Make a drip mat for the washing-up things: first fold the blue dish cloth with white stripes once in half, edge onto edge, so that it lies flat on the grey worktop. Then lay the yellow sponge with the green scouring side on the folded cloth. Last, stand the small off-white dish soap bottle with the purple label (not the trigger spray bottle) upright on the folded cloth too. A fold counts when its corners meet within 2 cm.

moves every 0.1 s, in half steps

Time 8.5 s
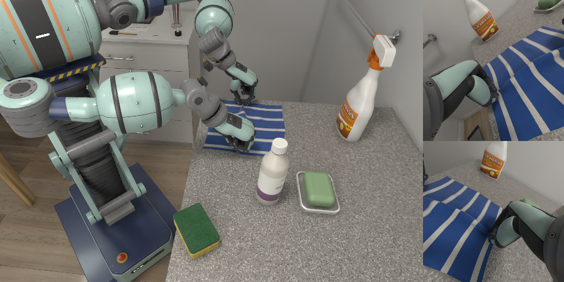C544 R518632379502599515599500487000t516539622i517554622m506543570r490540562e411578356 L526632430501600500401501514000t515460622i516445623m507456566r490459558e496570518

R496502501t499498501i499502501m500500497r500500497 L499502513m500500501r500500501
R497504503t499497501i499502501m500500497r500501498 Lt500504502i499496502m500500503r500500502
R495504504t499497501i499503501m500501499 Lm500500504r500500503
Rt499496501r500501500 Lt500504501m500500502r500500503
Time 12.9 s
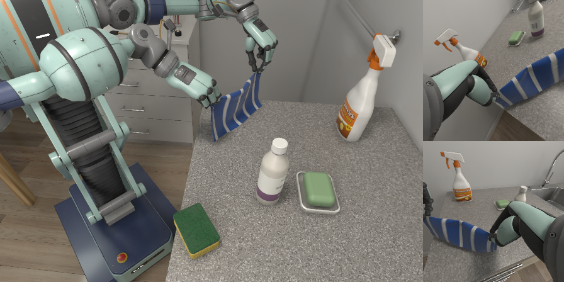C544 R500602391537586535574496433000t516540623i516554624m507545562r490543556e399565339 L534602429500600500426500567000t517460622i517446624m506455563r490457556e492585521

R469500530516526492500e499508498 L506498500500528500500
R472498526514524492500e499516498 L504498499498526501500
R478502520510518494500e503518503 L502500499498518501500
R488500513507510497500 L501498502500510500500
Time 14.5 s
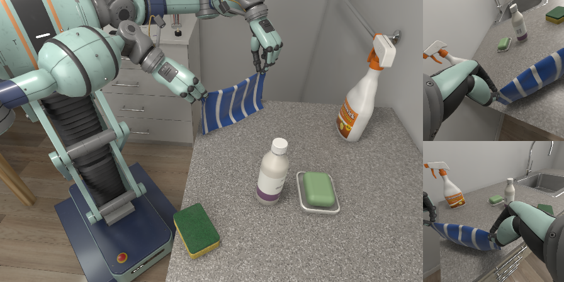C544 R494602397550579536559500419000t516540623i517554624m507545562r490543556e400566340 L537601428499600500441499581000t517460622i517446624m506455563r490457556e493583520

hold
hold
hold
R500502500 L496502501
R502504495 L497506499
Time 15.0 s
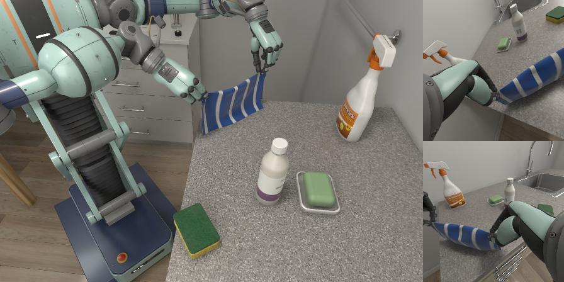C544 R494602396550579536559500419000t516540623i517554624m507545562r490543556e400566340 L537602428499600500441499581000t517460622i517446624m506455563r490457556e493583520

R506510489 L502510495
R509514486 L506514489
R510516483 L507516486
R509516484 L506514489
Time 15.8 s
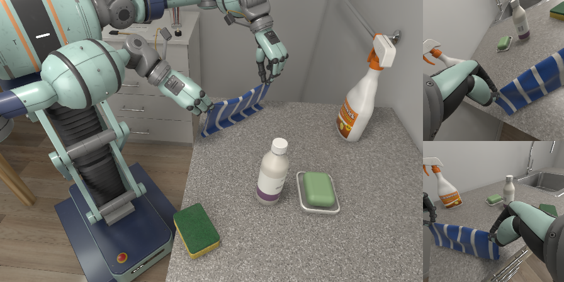C544 R498607391550579536559500419000t516540623i517554624m507545562r490543556e399569338 L540607422500600500441500580000t517460622i517446624m506455563r490457556e495574519

hold
hold
hold
R500498500 L496498506
R502496495 L497498503
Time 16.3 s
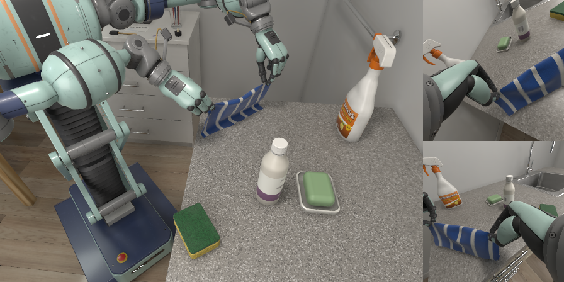C544 R498607391550579536559500419000t516540623i517554624m507545562r490543556e399569338 L541607422500600500441500580000t517460622i517446624m506455563r490457556e495573519

R506492489 L502496499
R510490483 L506494493
R512488482502500499500 L509492490498500501500
R510488483 L509492490
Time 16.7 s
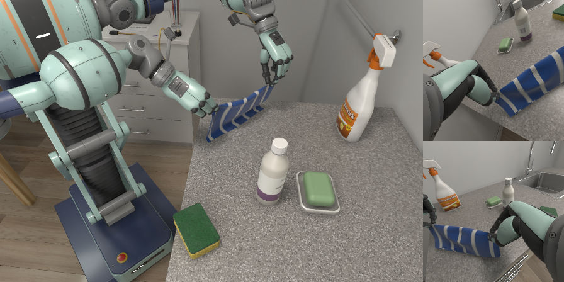C544 R501605386550579537559500419000t516540623i517554624m507545562r490543556e398568338 L543606419500600500441500581000t517460622i517446624m506455563r490457556e496563517

R508492488 L504494494
R504494494 L500496500
L498498505
hold
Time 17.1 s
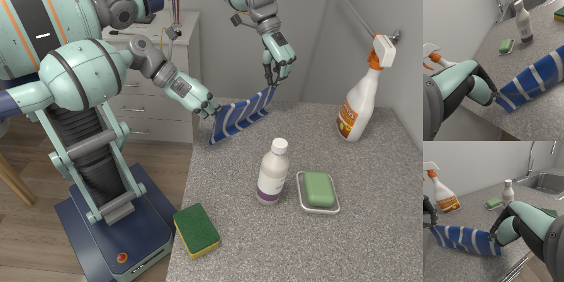C544 R502604385550578537559500419000t516540623i517554624m507545562r490543556e398568337 L544605417500600500441500581000t517460622i517446624m506455563r490457556e497557515

hold
hold
hold
R499500503
hold
R497500503
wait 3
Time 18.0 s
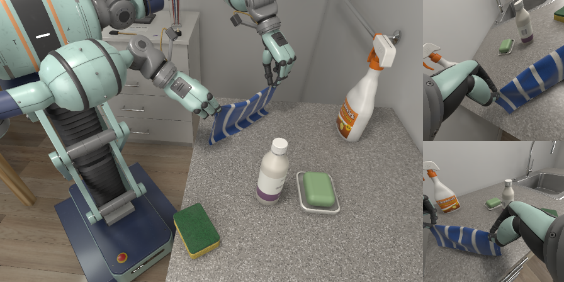C544 R502605385550578537559500419000t516540623i517554624m507545562r490543556e398568337 L544605417500600500441500581000t517460622i517446624m506455563r490457556e496557516

R496494506 L495492510
R495488509500498500500 L493484516
R491478514498498501500 L488474520
R486472519 L484468526
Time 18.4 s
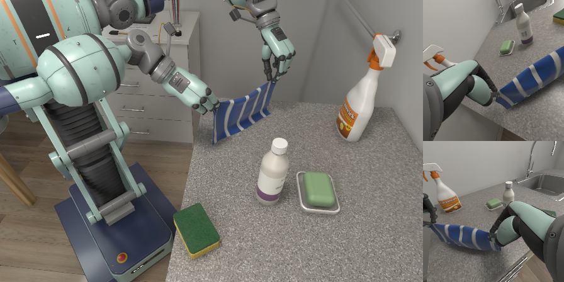C544 R501601387549579537560500420000t516540623i517554624m507545562r490543556e398566338 L543602418500600500441500581000t517460622i517446624m506455563r490457556e496560517

R482472526 L479468534
R476478533 L475474540502500499500
R472486539 L470484544
R469492542 L468492545500502500500
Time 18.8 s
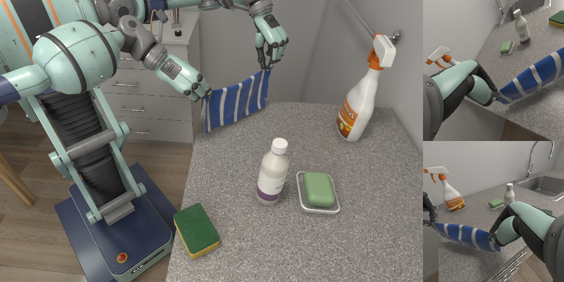C544 R496597394550579536560500420000t516540623i517554624m507545562r490543556e399563339 L538597425500600500440501580000t517460622i517446624m506455562r490457556e495575519

R469496540 L469496542500502500500
R472496537e501490502 L472498537
R481496527e501484504 L476498527
R488498518e498484501 L485498517
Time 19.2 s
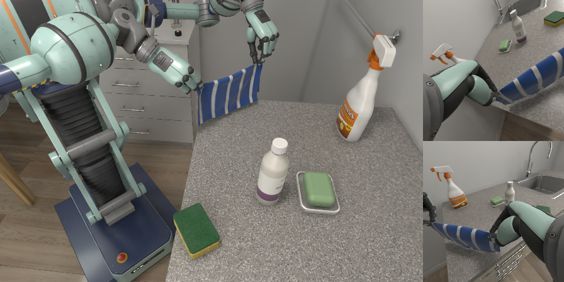C544 R491597400550579536559500420000t516540623i517554624m507545562r490543556e400560340 L534596432501600499441501581000t517460622i517446624m506455562r490457556e492590519

R493498509 L493498509500500500500
hold
hold
hold
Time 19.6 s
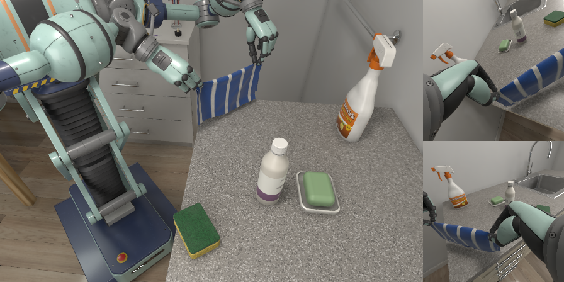C544 R490597401549579536560500420000t516540623i517554624m507545562r490543556e400558341 L534596432500600500441501580000t517460622i517446624m506455562r490457556e492591519

hold
hold
R499500503
hold
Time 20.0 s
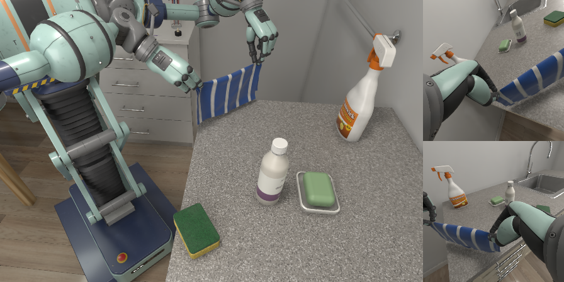C544 R491597401549579536560500420000t516540623i517554624m507545562r490543556e400558341 L534596432500600500441501580000t517460622i517446624m506455562r490457556e492591519

hold
hold
hold
hold
R499496498 L497498499
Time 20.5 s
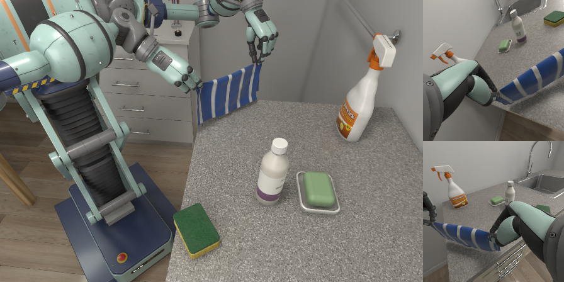C544 R491597401549579536560500420000t516540623i517554624m507545562r490543556e400558341 L534596432500600500441501580000t517460622i517446624m506455562r490457556e492591519

R502494493500502500500 L501494491500502500500
R505490485500504500500 L505492479500506500500
R508488477500506500500 L510490470500508500500
R510488470500508500500 L514490464500508500500
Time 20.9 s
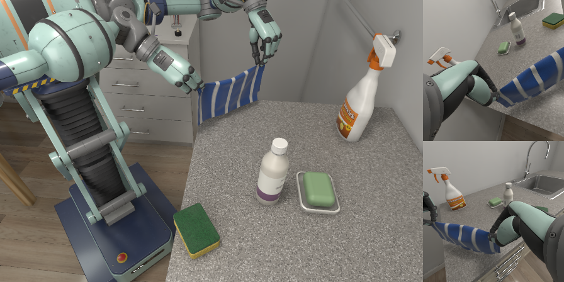C544 R492595397550579535557500418000t516540623i517554624m507545562r490543556e399557340 L536595427500600500443500582000t517460622i517446624m506455562r490457556e494581519

R510490466500508500500 L517492461500508500500e509328490
R513492463500508500500 L521492455498508501500e506314465
R518494454500510500500 L524494437498512501500
R522496446500514500500 L529494422497514499500
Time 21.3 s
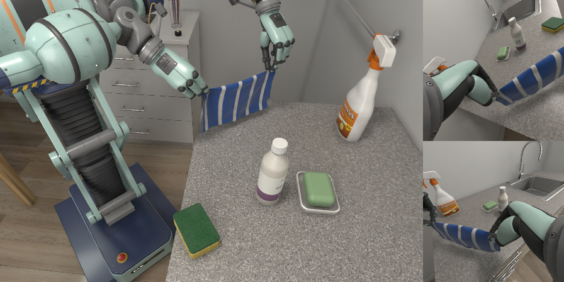C544 R496594388552579532552500414000t516540623i517554624m507545562r490543556e398557339 L542593416500600501449499586000t517460622i517446624m506455562r490457556e496550514

R522498442500514500500 L532498412497514499500
R523498439499514498500 L534502411498514501500
R526500440499514498500 L534502411498516501500
R525498443500516500500 L532500412497516499500
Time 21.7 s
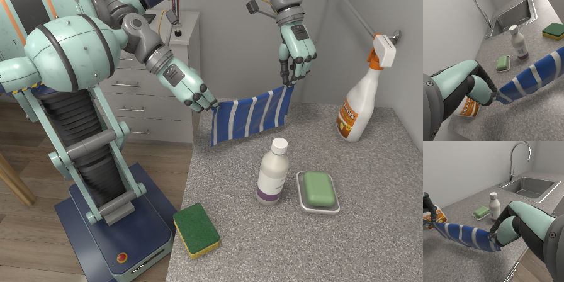C544 R501594376556579527543500410000t516540623i517554624m507545562r490543556e397557338 L550593399500600501457499590000t517460622i517446624m506455562r490457556e500536493

R523498444500514500500 L529500415497514499500
R523498448500514500500 L527500421498514501500
R520498451500512500500 L523500427500512500500
R518500458500510500500 L521502438499510498500
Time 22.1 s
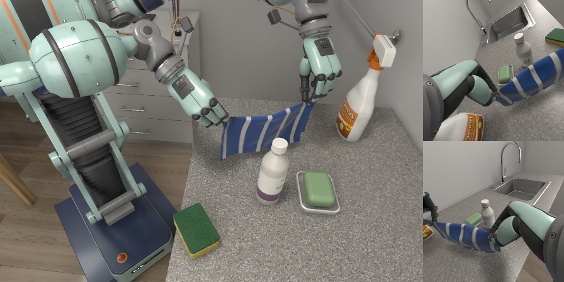C544 R508594361558579520532500405000t516540623i517554624m507545562r490543556e398557338 L558593378499600501468499595000t517460622i517446624m506455562r490457556e504537471

R515500466499510498500 L516502448497510499500
R511500474499508498500 L512500459498508501500
R509500479500506500500 L507500469500506500500
R506500483500504500500 L504500477499504498500
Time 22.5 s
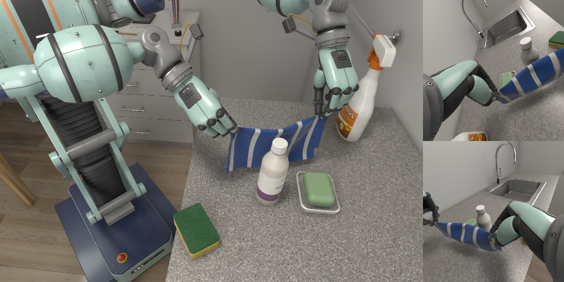C544 R511594354559579517527500404000t516540623i517554624m507545562r490543556e399558339 L562594368499600501474499597000t517460622i517446624m506455562r490457556e505542457

R502500488498504501500 L501500487e493522434
R500500496 L500498496e492516441
L498496501499500498500
hold
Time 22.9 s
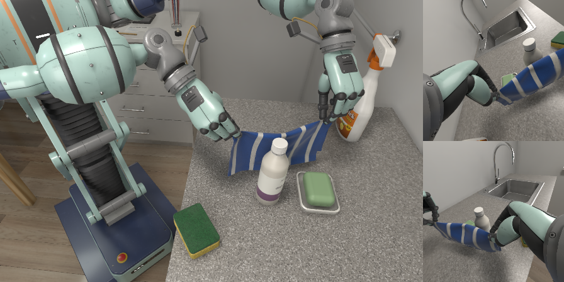C544 R512595352559579515525500403000t516540623i517554624m507545562r490543556e399558340 L564594365500600500475500597000t517460622i517446624m506455562r490457556e504542452

hold
L494498507500500500500
hold
hold
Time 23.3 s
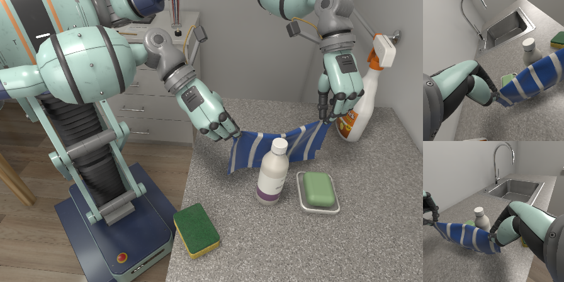C544 R512595352559579515525500403000t516540623i517554624m507545562r490543556e399558340 L564594365500600500476500597000t517460622i517446624m506455562r490457556e504542452

hold
hold
hold
R498498501
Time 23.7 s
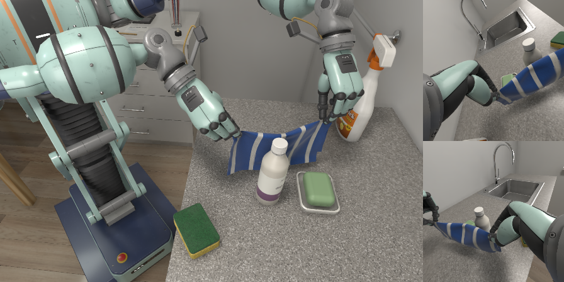C544 R512595352559579515525500403000t516540623i517554624m507545562r490543556e399558340 L564594365500600500476500597000t517460622i517446624m506455562r490457556e504542452

hold
R497498503
hold
hold
